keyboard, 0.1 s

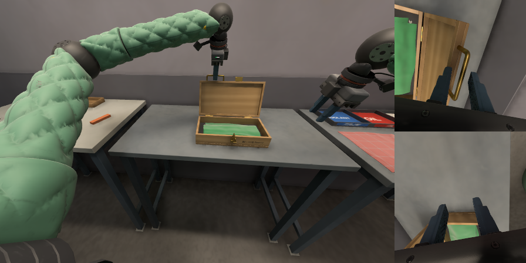R 434 218 427, -7 96 27, -9 26 -96, 40. L 86 136 672, 2 95 31, 7 -31 95, 28. Head 16 34. Camera 380, 0 57 82, 100 0 0

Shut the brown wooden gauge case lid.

L> x3
